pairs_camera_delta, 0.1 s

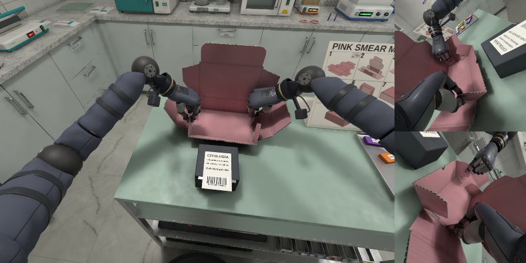R 215 -60 674, 4 43 90, -99 -12 10, 0, tips 15 41 123, 17 52 125, 7 45 63, -10 43 56, -22 41 51. L -24 -43 624, 5 64 77, -99 13 -4, 0, tips 14 -40 124, 17 -51 125, 6 -44 69, -9 -40 62, -21 -40 56. Base. Head 0 49. Camera 1381, 0 -66 -75

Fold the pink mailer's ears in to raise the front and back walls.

R: position x=-1 y=+7 z=+6 rotation rx=-0.8 ry=+0.1 rz=-0.3 thumb thumb_x=+14 thumb_y=+38 thumb_z=-23 index index_x=+10 index_y=-38 index_z=-25 middle middle_x=+0 middle_y=+0 middle_z=+0 ring ring_x=+0 ring_y=+0 ring_z=+0 little little_x=+0 little_y=+0 little_z=+0 | L: position x=+3 y=-4 z=+16 rotation rx=-3.3 ry=-3.6 rz=-3.0 thumb thumb_x=+4 thumb_y=-25 thumb_z=-11 index index_x=+5 index_y=+24 index_z=-12 middle middle_x=+0 middle_y=+0 middle_z=-3 ring ring_x=-1 ring_y=+0 ring_z=-3 little little_x=+0 little_y=+0 little_z=-2 | head pan=+0.1 tilt=-0.1
